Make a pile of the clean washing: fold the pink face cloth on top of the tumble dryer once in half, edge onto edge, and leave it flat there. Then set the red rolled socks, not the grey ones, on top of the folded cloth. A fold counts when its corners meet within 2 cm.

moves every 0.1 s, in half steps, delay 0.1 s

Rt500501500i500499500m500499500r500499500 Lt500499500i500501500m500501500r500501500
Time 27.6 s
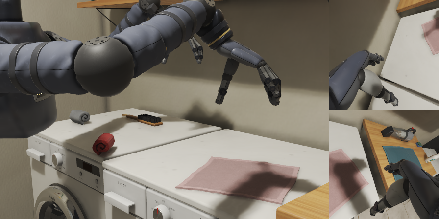C511 R543541479500600500600500491096t515488623i521606624m504606625r487607622l472604602e475516417 L514530606500600500400500509096t515512623i521394624m504394625r487393622l472396602e439530648

R494506505500498500500t500509501i500491501m500491500r500491500l500493504 L504508488500506500500t500491501i500509501m500509500r500509500l500507504
R484516511500494500500t500511501i500487501m500488500r500488500l500491505 L510522470500518500500t500489501i500513501m500512500r500512500l500509505
R478526516500490500500t500515501i500486501m500488500r500488500l501491504 L514536455500528500500t500485501i500514501m500512500r500512500l501509504
R474532520500486500500t500513500i500488500m500488500r500488500l501490504 L517544445500532500500t500487500i500512500m500512500r500512500l501510504
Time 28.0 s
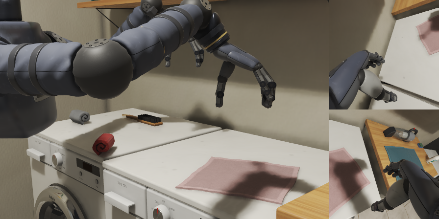C511 R541544480500600500600500494083t515498624i521594625m504596625r487597622l472597606e474516416 L515533602500600500402500518083t515502624i521406625m504404625r487403622l472403606e441531647

R469536524500486500500t500512500i500489500m500488500r500488500l500492503 L519546439500534500500t500488500i500511500m500512500r500512500l500508503
R466538524500486500500t500513500i500489500m500488500r500488500l500491502 L519546439500536500500t500487500i500511500m500512500r500512500l500509502
R465540526500484500500t500505500i500495500m500489500r500490500l500489500 L521544440500536500500t500495500i500505500m500511500r500511500l500511500
R465540529500484500500t500503500i500495500m500495500r500495500 L519546439498536499500t500497500i500505500m500505500r500505500
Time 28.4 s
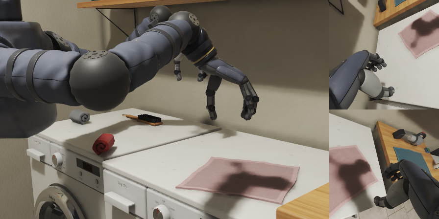C511 R534552486500600500600500506053t515513624i521580626m504582625r488582622l473585610e473521414 L520543588499600500410499544052t515487624i521420626m504418625r488418622l472415610e448539642

R466540527500484500500t500502500i500497500m500496500r500497500l500498499 L519546439498536499500t500498500i500503500m500504500r500503500l500502499
R465538526502484501500t500503500l500499500 L520546442500534500500t500497500l500501500
R465540526502484501500t500503500i500497500 L520544442500534500500t500497500i500503500
R465540526500486500500t501512498i500493499m500496499r500499500 L519546439500536500500t501488498i500507499m500504499r500501500
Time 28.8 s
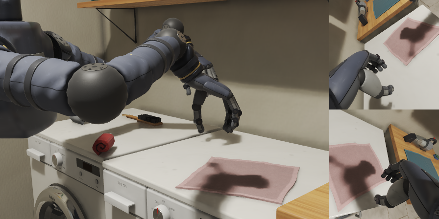C511 R526561492500600500598500518045t515516624i521577626m504576625r488578622l473580609e472526413 L525554575499600500425500566045t515484624i521423626m504424625r488422622l472420609e455546635

R468538526500486500500t500501500i500500499m500500499 L519546439498536499500t500499500i500500499m500499500
R468540526500484500500i500502500m500501500 L520546442498534499500i500498500m500499500
R470540522500486500500 L520546442501534498500
R475540519500490500500 L518546441501536498500
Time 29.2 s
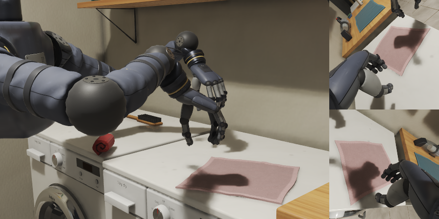C511 R519570497500600500596500529042t515519624i521575625m504576625r488577622l473579609e471530413 L530564562500600500446500584042t515481624i521424625m504424625r488423622l472421609e463553627

R481538515500492500500 L517548442500532500500
R483534512 L518552448500524500500
R487532510 L515552458498514499500
R491528508 L510548467
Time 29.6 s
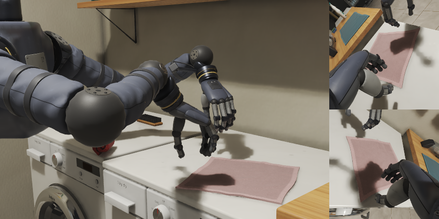C511 R514578500500600500594500534043t515518624i521576625m504576625r488577622l473579609e471535413 L534575550500600500466499594043t515482624i521424625m504424625r488423622l472421609e469557616

R494518505 L505534481
R496508502 L502514491500500500500
hold
hold
